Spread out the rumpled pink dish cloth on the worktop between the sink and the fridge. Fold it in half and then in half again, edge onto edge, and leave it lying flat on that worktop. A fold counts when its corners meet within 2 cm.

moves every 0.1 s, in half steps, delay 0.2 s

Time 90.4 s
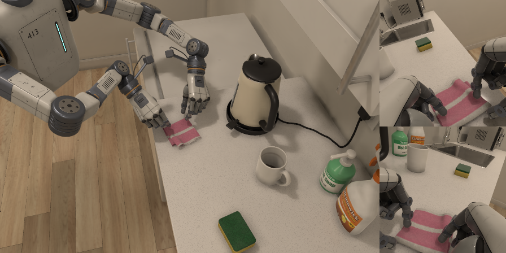C550 R478705436545589511547487413011t515528624i515565625m507544574r490540566l479539559e421653391 L496706444467591474464513592011t516472624i515434625m507457574r490460566l478461559e460667528

R496472495e496480479 L506472499512500504500
R498492499504500501500 L500490500504500501500
R500500503 L499500502
hold
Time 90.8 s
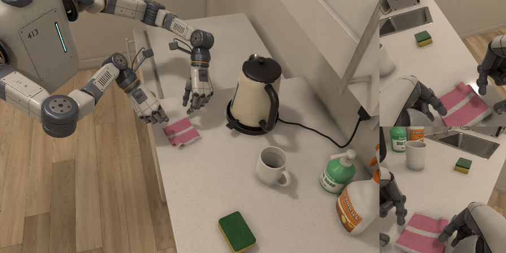C550 R477699435541589519547497412011t515528624i515565625m507544574r490540566l479539559e420649386 L497700445464592483463503593011t516472624i515434625m507457574r490460566l478461559e463663525

R501500498499498502500t500494500i500507500 L500498503
R503498490496486505500t500492500i500509500 L498480526502492497500
R506496479492476507500 L496460552506484492500
R505496474491470508500 L494450564507480490500
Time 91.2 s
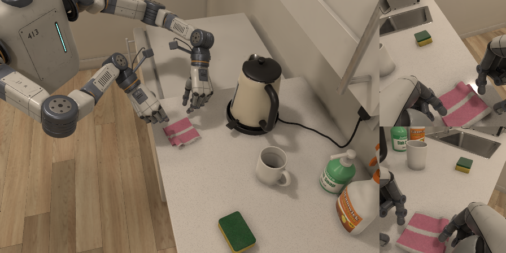C550 R478699435539590520551497414018t515524624i515570625m507544574r490540566l479539559e420648385 L497698447465592482461503592011t516472624i515434625m507457574r490460566l478461559e463662528

R505498474492468511500 L493452562508480493500
R508498473492468511500 L493452562508480493500
R508498473491470508500 L494452564508480493500
R508498476491470508500 L494454564508480493500
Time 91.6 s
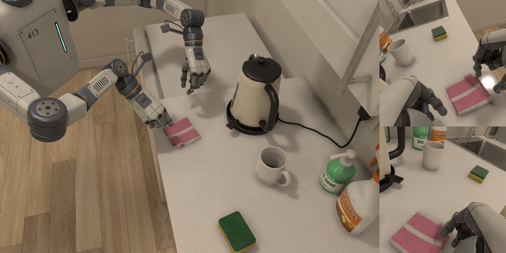C550 R478699429527594521570496429023t515520624i515574625m507544574r490540566l479539559e416642377 L496687461474595483448501585011t516472624i515434625m507457574r490460566l478461559e457649543

R511500478491470508500 L495456556508482493500
R516506479492470507500 L496472535
R517512481492468504500
R521512483492468501500 L502500501500500500500
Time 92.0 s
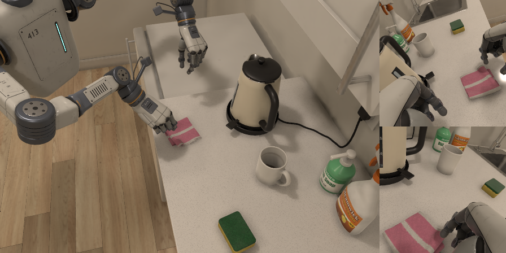C550 R480699424517597520585496447023t515520624i515574625m507544574r490540566l479539559e413638373 L495679472481597485438500578011t516472624i515434625m507457574r490460566l478461559e450631552

R522512484492468501500
R519512485490468503500
R519512485492470504500
R519512485493472502500
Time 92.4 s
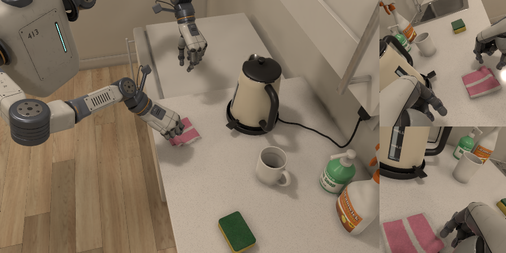C550 R485702420510598516595495470023t515520624i515574625m507544574r490540566l479539559e411636371 L495679472481597485438500578011t516472624i515434625m507457574r490460566l478461559e450630552

R517514488494476501500
R508520493496486499500
R501524498
R500526500500500500500
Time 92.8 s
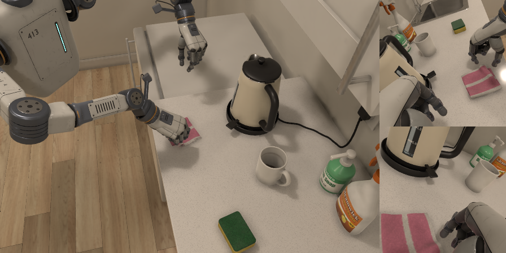C550 R488706418506599513599496486023t515520624i515574625m507544574r490540566l479539559e412636371 L495679472481597485438500578011t516472624i515434625m507457574r490460566l478461559e450630552

R500524500
R499526502
R500524500
R500514500
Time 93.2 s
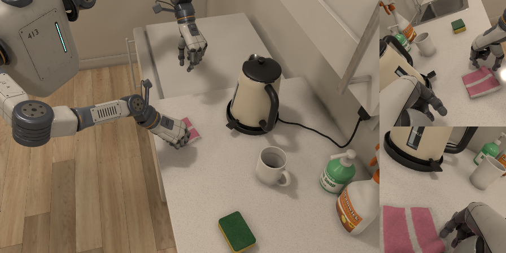C550 R488711418506599513599496486023t515520624i515574625m507544574r490540566l479539559e412639372 L495679472481597485438500578011t516472624i515434625m507457574r490460566l478461559e450630552

R498506499
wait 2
R497506500500502503500t500503500i500498500
R496508499t501507499i501494499m500500497r500500498l500500498
R496506499499504504500t501508499i501492499r500500497
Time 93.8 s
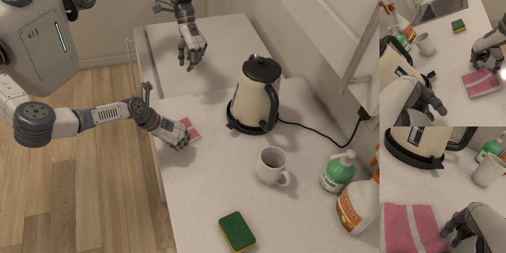C550 R488712418506599513599496486023t515520624i515574625m507544574r490540566l479539559e412640373 L495679472481597485438500578011t516472624i515434625m507457574r490460566l478461559e450630552

R496506499501506506500t501506499i501495499m500500497l501500497
R496506499500508503500t500506499i500494499m500500497r500500497
R493506500500508503500t500504500m500500497r500500497l501501498
R493504500500508503500t500504500m500500497l500500498 L500500500
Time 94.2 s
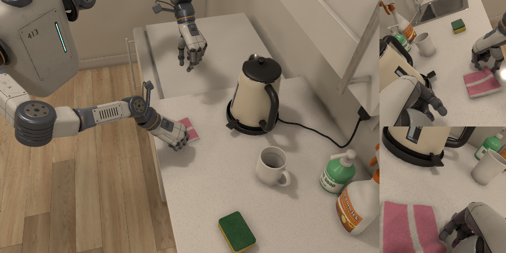C550 R487713418504599514599499483013t516527623i516567624m507544571r490540563l479539557e413640373 L495679472481597485438500578011t516472624i515434625m507457574r490460566l478461559e450631552

R493504500500506500500t500503500i500497500m500500497r500500497l500500498
R496504499500504500500t500503500i500497500m500500497l500500498
Rt500503499i500497500m500500497r500501497l500501498
Rt500504500i500497500m500500497l500501498
